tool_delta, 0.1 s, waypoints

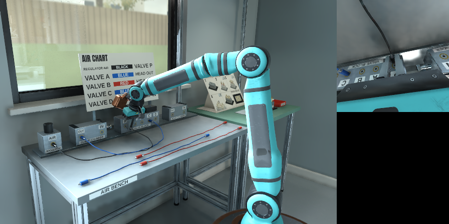R -202 424 1325, -28 91 30, -72 0 -70, 13. Camera 483, 0 25 97, 100 -1 0

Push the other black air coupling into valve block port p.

R494497503500500500487
